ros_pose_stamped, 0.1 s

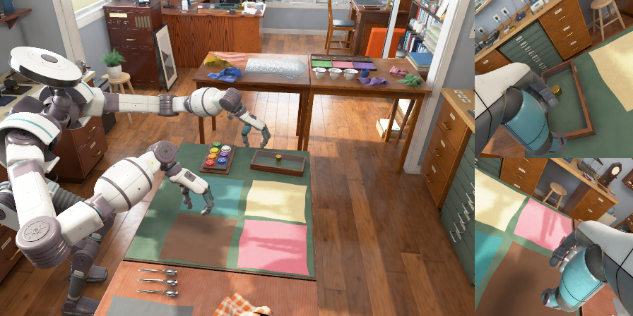R 723 -293 935, 0 0 -100, 95 -33 0, 43, tips 21 26 154, 30 90 154, 6 90 154. L 945 190 920, 0 -1 -100, -100 1 0, 50, tips 21 -23 153, 30 -93 154, 6 -93 154. Base. Camera 900 -1351 1849, -2 84 -55, 100 3 0
right_pose: {position: {x: 0.7234, y: -0.2928, z: 0.9351}, orientation: {x: 0.815, y: 0.580, z: 0.001, w: 0.001}}
right_gripper: {position: 0.0433}
right_thumb: {thumb_x: 0.0210, thumb_y: 0.0263, thumb_z: 0.1536}
right_index: {index_x: 0.0302, index_y: 0.0901, index_z: 0.1545}
right_middle: {middle_x: 0.0060, middle_y: 0.0900, middle_z: 0.1544}
left_pose: {position: {x: 0.9448, y: 0.1904, z: 0.9198}, orientation: {x: 0.705, y: -0.710, z: 0.003, w: 0.001}}
left_gripper: {position: 0.0501}
left_thumb: {thumb_x: 0.0211, thumb_y: -0.0229, thumb_z: 0.1529}
left_index: {index_x: 0.0298, index_y: -0.0934, index_z: 0.1544}
left_middle: {middle_x: 0.0060, middle_y: -0.0934, middle_z: 0.1544}
base: {forward: 0.0000, left: 0.0000, turn_left: 0.000}

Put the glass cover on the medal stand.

right_pose: {position: {x: 0.7235, y: -0.2937, z: 0.9346}, orientation: {x: 0.815, y: 0.580, z: 0.001, w: 0.000}}
right_gripper: {position: 0.0436}
right_thumb: {thumb_x: 0.0210, thumb_y: 0.0263, thumb_z: 0.1537}
right_index: {index_x: 0.0302, index_y: 0.0899, index_z: 0.1545}
right_middle: {middle_x: 0.0060, middle_y: 0.0902, middle_z: 0.1543}
left_pose: {position: {x: 0.9448, y: 0.1895, z: 0.9198}, orientation: {x: 0.704, y: -0.710, z: 0.003, w: 0.001}}
left_gripper: {position: 0.0505}
left_thumb: {thumb_x: 0.0213, thumb_y: -0.0226, thumb_z: 0.1529}
left_index: {index_x: 0.0298, index_y: -0.0935, index_z: 0.1543}
left_middle: {middle_x: 0.0060, middle_y: -0.0938, middle_z: 0.1543}
base: {forward: 0.0398, left: 0.0263, turn_left: -0.063}
